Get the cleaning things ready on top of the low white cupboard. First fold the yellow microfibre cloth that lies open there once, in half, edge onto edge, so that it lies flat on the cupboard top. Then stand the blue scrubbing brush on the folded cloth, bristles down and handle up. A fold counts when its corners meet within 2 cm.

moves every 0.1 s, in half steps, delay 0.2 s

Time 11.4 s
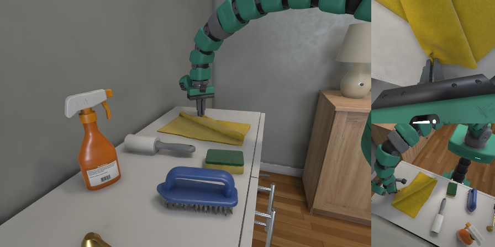C521 R514574458500600500403500474006e544473418

R492482497502496502500
R493460495503488505500
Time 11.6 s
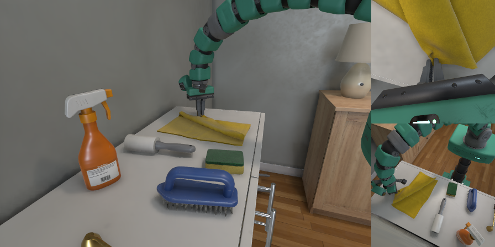C521 R513574458500600500403500474006e544473418

R488442488507480507495
R481438479511472508500
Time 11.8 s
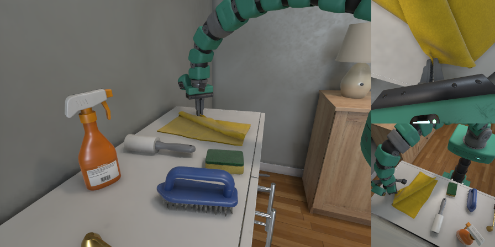C521 R512572458499600501404499472004e543472417

R470442471513468508500
R462448468513468510500
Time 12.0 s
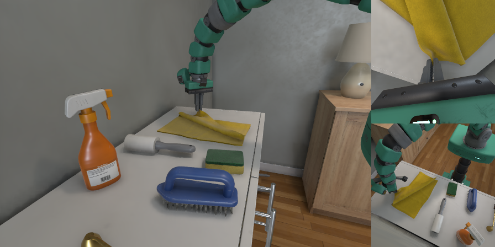C521 R511566456496600504407498463002e544466415

R459460464511468510500
R455464459511468510500
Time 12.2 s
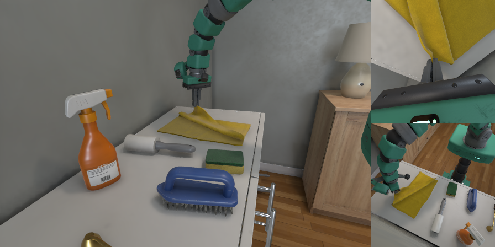C521 R507560453491599509413497451002e543459409

R452474457511468510500
R450480456511468510500
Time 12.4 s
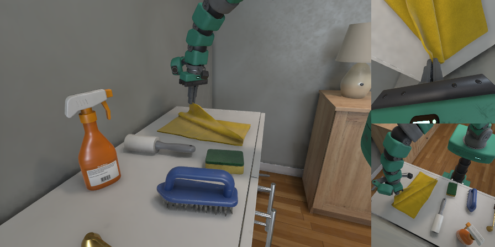C521 R502556449486598512420496441002e541454404

R450488454511468510500
R448496454511470510500
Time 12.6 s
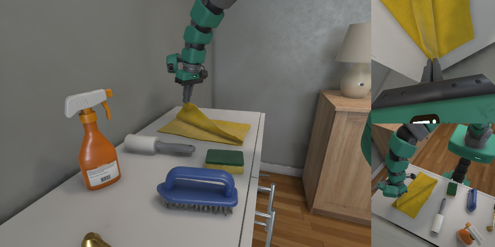C521 R496553444481597514428496431002e539451399

R450506454513470510500
R452514455513468510500
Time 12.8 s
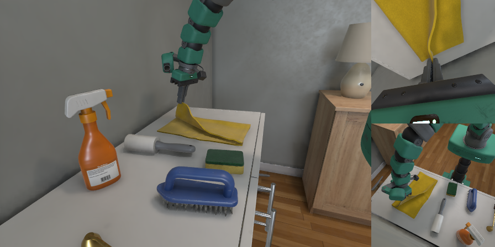C521 R490552439475596516437496422002e538449395

R451522459511472510500
R453534459507480507500
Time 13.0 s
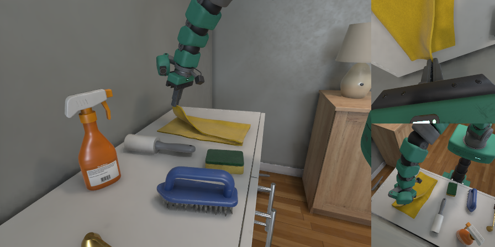C521 R485554434469594517447498415002e535449391

R462542466503488505500
R475542476
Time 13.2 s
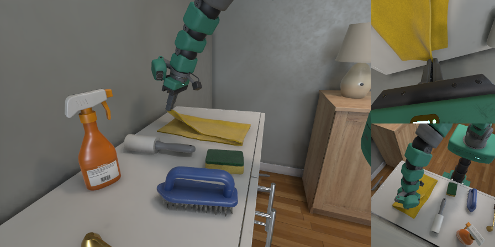C521 R479557430465592517455500411002e533451390

R488524488
hold
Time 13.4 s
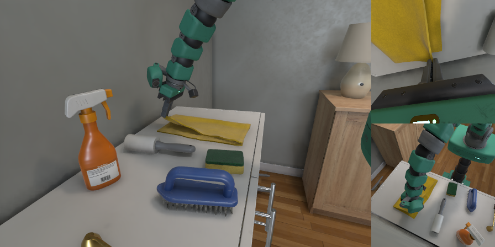C521 R475562426463592516459500409002e530455389

hold
hold
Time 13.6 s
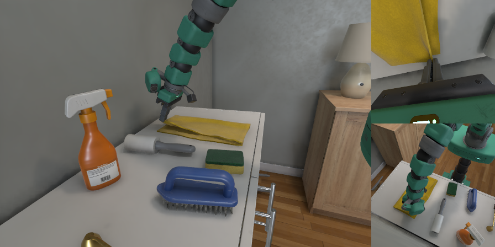C521 R474565425463591517458500409002e529458388

hold
hold
R495510495
